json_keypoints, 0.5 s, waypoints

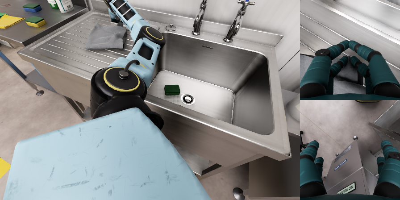R 418 -242 1033, 0 0 -100, 0 100 0, 112, tips 19 -66 131, 19 66 131, -19 66 131, -19 -66 131. L 200 923 960, 18 74 -65, 97 -23 0, 0, tips 19 3 132, 19 -7 133, -19 -10 133, -19 8 133. Camera 78 71 1301, 20 56 -80, 94 -34 0
{"right": {"points": [418.2, -241.4, 1153.3, 418.0, -307.4, 1033.4, 417.9, -175.7, 1033.2], "thumb": [18.6, -65.9, 131.1], "index": [18.6, 65.8, 131.2], "middle": [-18.6, 65.8, 131.2], "ring": [-18.6, -65.8, 131.2]}, "left": {"points": [179.1, 834.7, 1038.6, 209.9, 920.8, 960.3, 190.4, 925.4, 960.2], "thumb": [18.7, 3.3, 131.9], "index": [18.6, -6.9, 132.8], "middle": [-18.6, -9.8, 133.0], "ring": [-18.6, 7.8, 133.2]}}

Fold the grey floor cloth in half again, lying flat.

{"right": {"points": [418.3, -241.6, 1153.2, 418.0, -307.5, 1033.2, 418.1, -175.8, 1033.2], "thumb": [18.6, -65.8, 131.2], "index": [18.6, 65.7, 131.2], "middle": [-18.6, 65.7, 131.2], "ring": [-18.6, -65.7, 131.2]}, "left": {"points": [179.9, 825.5, 1024.5, 209.9, 911.3, 945.4, 190.4, 915.8, 945.5], "thumb": [18.7, -12.3, 123.6], "index": [18.6, 17.8, 119.0], "middle": [-18.6, 15.5, 119.3], "ring": [-18.6, -17.3, 119.5]}}
